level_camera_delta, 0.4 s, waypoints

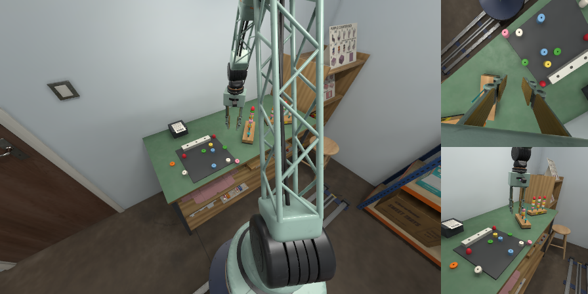R 83 605 779, 1 100 0, -98 1 22, 46. Camera 785, 0 72 69, 100 0 0

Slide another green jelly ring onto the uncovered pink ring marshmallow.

R455565462499500501500
